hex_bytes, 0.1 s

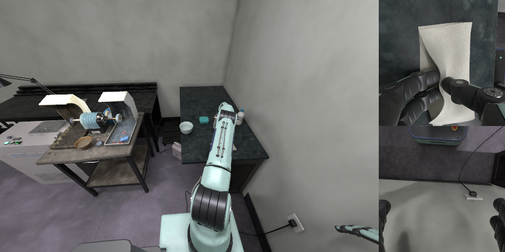R 589 598 13, 0 100 0, -7 0 100, 152, tips 0 -92 177, 15 90 178, -15 90 178. L 289 806 726, 3 91 -42, 6 -42 -91, 0, tips 0 11 176, 15 -11 177, -15 -10 178. Camera 1591, 0 66 75, 100 0 0

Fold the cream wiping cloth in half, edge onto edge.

8008008008008008000008008008008008008008008008007FE7BD7CF8B47FD7FFD4E80080D802800800800800800800
